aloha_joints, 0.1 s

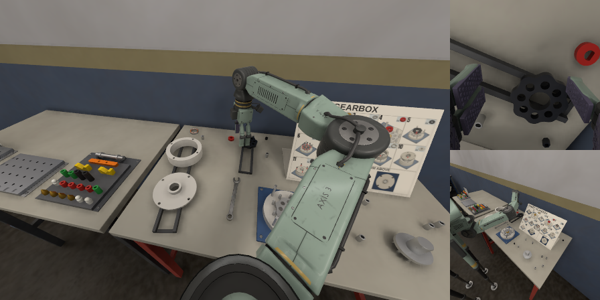R joints 37 109 -88 83 109 -94 -69, 783 63 78, -2 0 -100, 90 44 -1, 87. Torso joints 612. Base. Head 12 42. Camera 238 17 488, 73 15 -67, 21 -98 0
[0.647, 1.902, -1.541, 1.454, 1.907, -1.648, -1.206, 0.73, 0.612, 0.000, 0.000, 0.000, 0.210, 0.735]

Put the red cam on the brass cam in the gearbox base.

[0.485, 1.882, -1.608, 1.242, 1.883, -1.634, -1.079, 0.73, 0.611, 0.000, 0.000, 0.000, 0.212, 0.735]
